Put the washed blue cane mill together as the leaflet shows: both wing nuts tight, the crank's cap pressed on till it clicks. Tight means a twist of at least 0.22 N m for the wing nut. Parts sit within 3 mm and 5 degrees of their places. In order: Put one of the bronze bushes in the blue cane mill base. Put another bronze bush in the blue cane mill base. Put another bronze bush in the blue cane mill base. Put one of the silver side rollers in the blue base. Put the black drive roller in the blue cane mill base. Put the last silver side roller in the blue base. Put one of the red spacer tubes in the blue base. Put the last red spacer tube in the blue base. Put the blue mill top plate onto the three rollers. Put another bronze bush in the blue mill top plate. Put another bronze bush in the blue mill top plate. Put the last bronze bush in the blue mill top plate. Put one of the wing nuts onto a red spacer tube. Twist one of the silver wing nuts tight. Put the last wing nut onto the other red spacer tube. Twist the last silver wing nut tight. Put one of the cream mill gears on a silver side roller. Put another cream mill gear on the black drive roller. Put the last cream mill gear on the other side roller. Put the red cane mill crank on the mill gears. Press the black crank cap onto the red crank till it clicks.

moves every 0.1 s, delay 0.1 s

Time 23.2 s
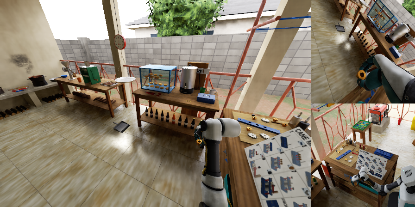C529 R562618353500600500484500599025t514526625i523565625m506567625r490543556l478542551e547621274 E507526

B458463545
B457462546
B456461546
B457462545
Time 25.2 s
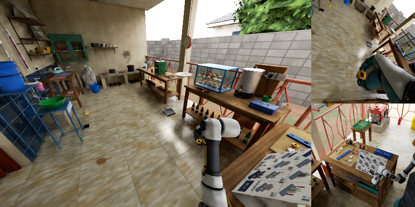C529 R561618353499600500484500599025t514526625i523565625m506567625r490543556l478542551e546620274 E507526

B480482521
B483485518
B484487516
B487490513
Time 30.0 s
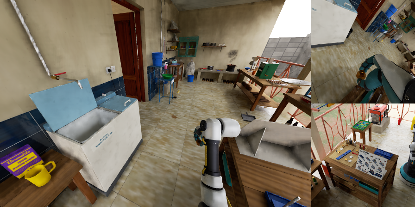C529 R561618353500600500484500599025t515526625i524566625m506567625r490543556l478542551e546620275 E507526

hold
hold
hold
hold
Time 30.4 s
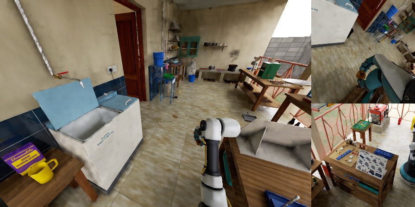C529 R561618353500600500484500599025t515526625i524566625m506567625r490543556l478542551e546620274 E507526

hold
hold
hold
hold
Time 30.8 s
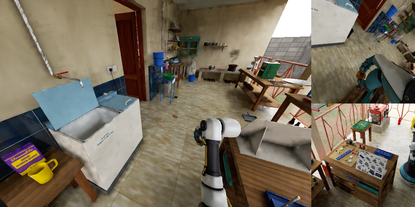C529 R562618353499600500484500599025t515526625i524566625m506567625r490543556l478542551e546620274 E507526

E495501
E475505
E443511
E409518
E384524
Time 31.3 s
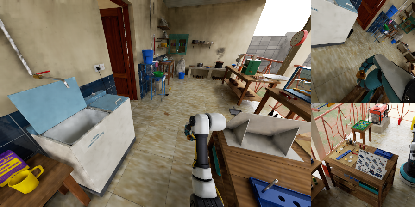C531 R544617360500600500471500596025t515526625i524566625m506567625r490543556l478542551e539620280 E499527

E373526
E380525
E402520
E436513
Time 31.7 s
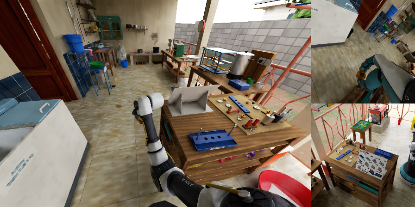C537 R471615366500600500427500568025t515526625i524566625m506567625r490543556l478542551e507618294 E469534

hold
hold
hold
hold
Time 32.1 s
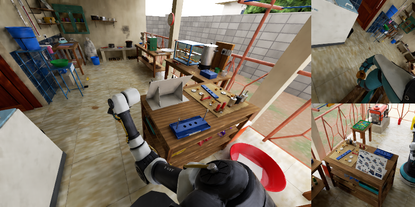C538 R449614360500600500417500556025t515526625i524566625m506567625r490543556l478542551e496617295 E460536

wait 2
R508498495500497500500
R518499492500493500500
R529500489499489500500
R534500488499487500500
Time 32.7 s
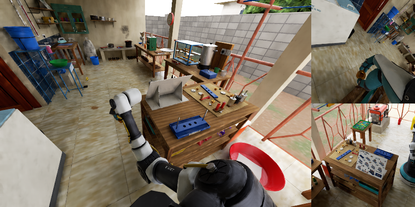C538 R452614359500600500415500552025t515526625i524566625m506567625r490543556l478542551e499618296 E460536

R532500488499488500500
R524499490499491500500
R513499493499495500500
hold
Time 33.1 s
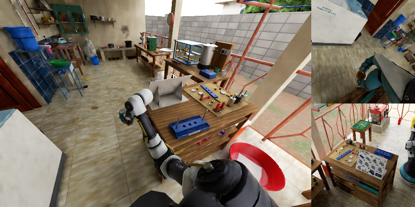C538 R463615355500600499408500538025t515526625i524566625m506567625r490543556l478542551e516622301 E460536

hold
hold
hold
hold
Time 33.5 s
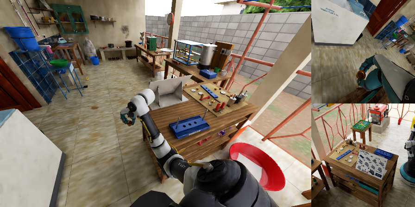C538 R464615354500600498407501537025t515526625i524566625m506567625r490543556l478542551e519622301 E460536

hold
R501498499
hold
hold
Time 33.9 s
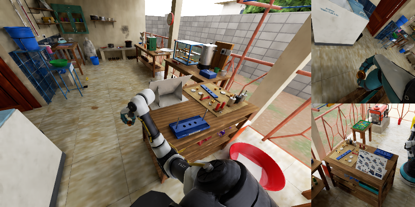C538 R465615354500600498407501537025t515526625i524566625m506567625r490543556l478542551e519622302 E460536

hold
hold
B499498501
B497495503
B495492505
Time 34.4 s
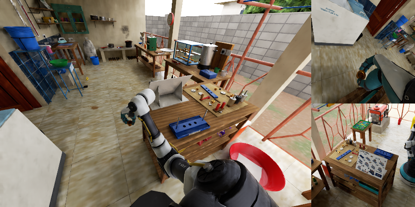C538 R465615354500600498407501537025t515526625i524566625m506567625r490543556l478542551e520622302 E460536

B494489506
B492486507
B491484508
B489481510
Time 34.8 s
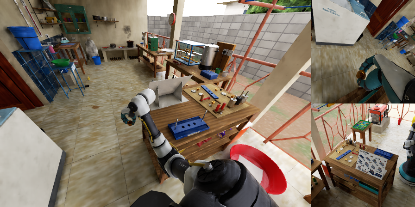C538 R465615354500600498407501537025t515526625i524566625m506567625r490543556l478542551e520622302 E460536

B488479511
B487477513
B486475514
B484472515
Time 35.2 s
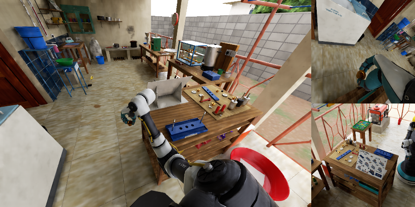C538 R465615354500600498407501537025t515526625i524566625m506567625r490543556l478542551e519622301 E460536

B483470516
B482468517
B481465518
B480464519
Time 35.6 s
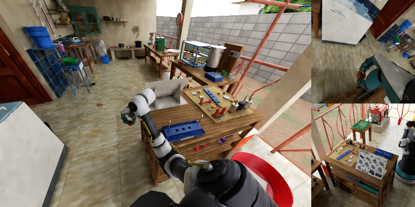C538 R465615354500600498407501537025t515526625i524566625m506567625r490543556l478542551e518622301 E460536

B479463520
B479461521
B477459522
B477458523
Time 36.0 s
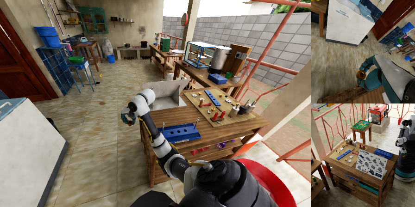C538 R465615354500600498407501537025t515526625i524566625m506567625r490543556l478542551e518622301 E460536

B477458523
B476456523
B475455524
R500498498 B475455524
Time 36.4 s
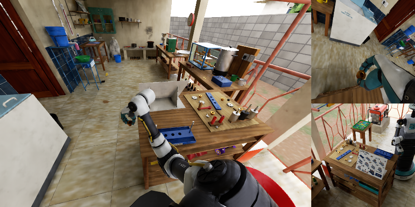C538 R465615354500600498407501537025t515526625i524566625m506567625r490543556l478542551e518622301 E460536

B475455524
B475454524
B475454525
B475454525
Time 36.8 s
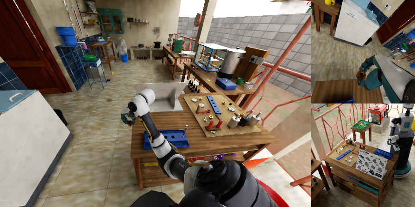C538 R465615354500600498407501537025t515526625i524566625m506567625r490543556l478542551e517622301 E460536

B475455524
B475455524
B476457523
B476457523
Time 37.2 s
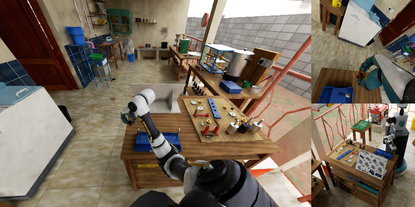C538 R465615354500600498407501537025t515526625i524566625m506567625r490543556l478542551e517622301 E460536

B476457523
B477458523
B478459522
B478461521
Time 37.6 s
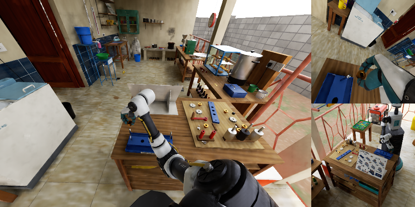C538 R465615354500600498407500537025t515526625i524566625m506567625r490543556l478542551e517622301 E460536

B479463520
B480464519
B481466518
B482468517
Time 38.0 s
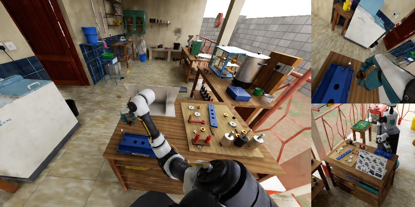C538 R465615354500600498407501537025t515526625i524566625m506567625r490543556l478542551e517622301 E460536

B484470516
B485472515
B486475514
B487477513
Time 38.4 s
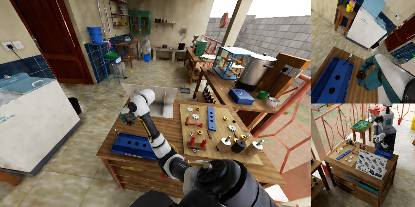C538 R465615354500600498407501537025t515526625i524566625m506567625r490543556l478542551e518622301 E460536

B488479511
B489482510
B491485508
B493487507
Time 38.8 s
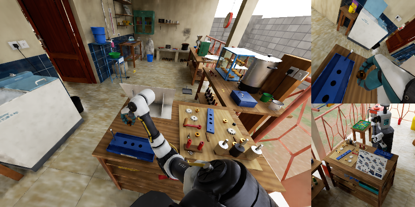C538 R464615354500600498407500537025t515526625i524566625m506567625r490543556l478542551e518622301 E460536

B494489506
B495492504
B497495502
hold
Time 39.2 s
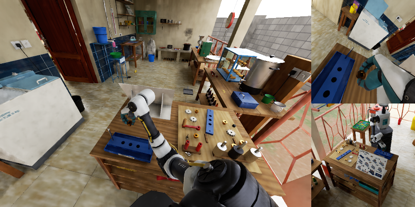C538 R464615354500600498407500537025t515526625i524566625m506567625r490543556l478542551e518622301 E460536

hold
hold
hold
hold
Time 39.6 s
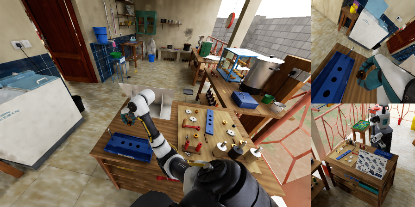C538 R465615354500600498407501537025t515526625i524566625m506567625r490543556l478542551e519622301 E460536

R504502493500497500500
R508507486500493500500
R514515478500489500500
R518521472500486500500
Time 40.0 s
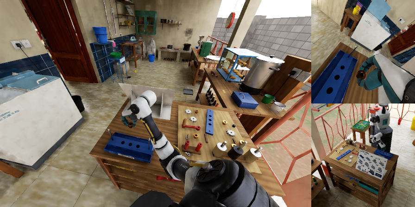C538 R467617351500600498405501531025t515526625i524566625m506567625r490543556l478542551e523623301 E460536

R520525469499484500500t503516496i498491498
R520525470499483500500
R518525473499484500500
R515525477499485500500
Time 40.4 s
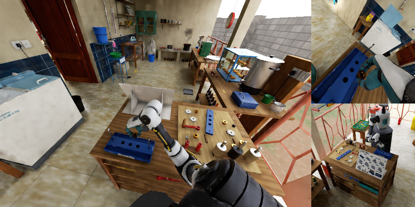C538 R474628340501600498400501510025t515526625i523566626m506567625r490543556l478542551e541625296 E460536

R510523484499490500500
R505519491500494500500
R501511496
Rt500515496
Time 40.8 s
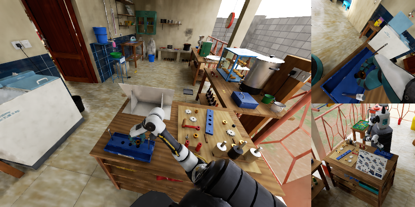C538 R478637334501600497400501497025t516526625i523565626m506567625r490543556l478542551e552626291 E460536

hold
hold
hold
R499499499
hold
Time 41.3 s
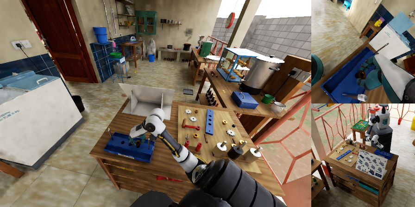C538 R478637334501600497400501497025t516526625i523565626m506567625r490543556l478542551e552626291 E460536

hold
R499498500
hold
Rt499515496
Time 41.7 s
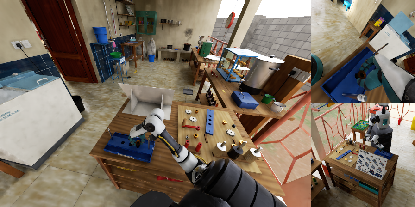C538 R478637335501600497400501497025t516526625i523565626m506567625r490543556l478542551e551626291 E460536

hold
R499501498
R498504496501500501500
R497507496
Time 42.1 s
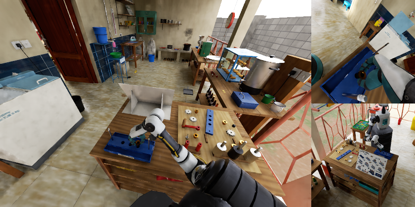C538 R478638334501600497400501497025t514527624i523565626m506567625r490543556l478542551e551626290 E460536

R498508497
R499508498
R499509499
R499507499
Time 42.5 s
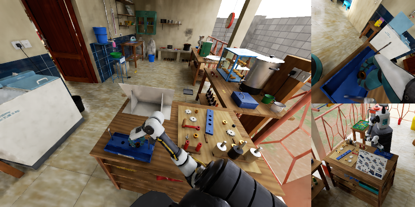C538 R477642334500600498400500497025t513527624i523565626m506567625r490543556l478542551e550628287 E460536

R499504499
hold
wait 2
Rt501508498i500496499m500496499
Rt500499500i500499500m500499500
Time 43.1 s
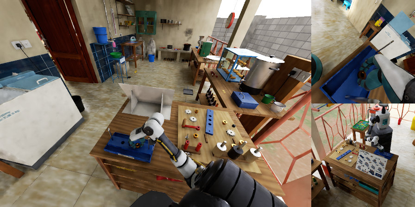C538 R477644334500600498400500497025t513527624i523565626m506567625r490543556l478542551e550629286 E460536

Rt500498500i500502500m500502500
Rt500496500i499505500m500505500
Rt501494500i500509500m500508500r500499502l500499501
Rt501495500r500498504l501498505
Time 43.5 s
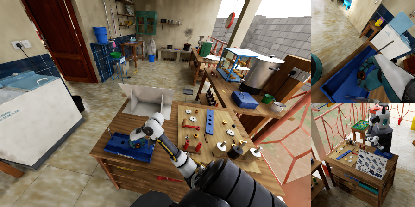C538 R477643334500600498400500497032t513523625i523568626m506570625r490543556l478542551e550629286 E460536

Rt501498500i501504500m500503500r500499503l500499504
Rr500499506l501498504
R500496499l500499504
R500492499r500499505l501499504
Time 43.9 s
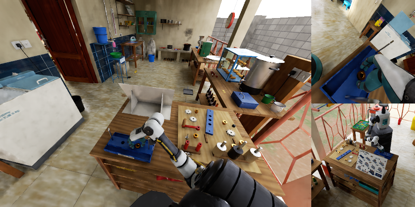C538 R477643334500600498400500497040t514520625i523574626m506575625r490541562l478539556e550629286 E460536

R501485503500502500500t501497500i500503500m500501500r500500502
R505478509500505500500r500500502
R510470518500510500500l500500501
R514464527501514500500t500499500
